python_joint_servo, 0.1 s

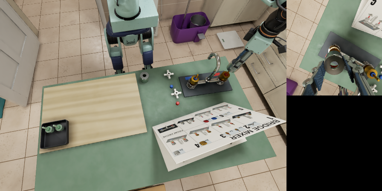R joints -40 49 8 58 -7 73 6, 487 447 1067, 0 0 -100, 67 -74 0, 48. Torso joints 431. Base. Camera 804 -71 1639, -39 8 -92, 20 98 1
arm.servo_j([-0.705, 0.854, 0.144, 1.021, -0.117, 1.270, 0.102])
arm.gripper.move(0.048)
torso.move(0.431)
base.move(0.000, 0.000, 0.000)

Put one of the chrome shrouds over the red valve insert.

arm.servo_j([-0.704, 0.860, 0.144, 1.029, -0.117, 1.256, 0.102])
arm.gripper.move(0.039)
